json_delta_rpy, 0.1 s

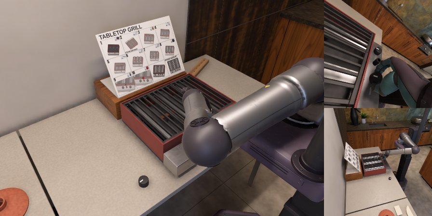R 327 20 109, 1 -2 -100, -23 -97 1, 31, tips 15 23 124, 24 69 125, 6 69 125, -10 43 56, -22 41 51. Base. Camera -126 641 833, 61 -48 -64, -62 -79 1

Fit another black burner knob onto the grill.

{"arm": {"position": {"x": -0.2, "y": -0.3, "z": -1.1}, "grip": 0.17}}
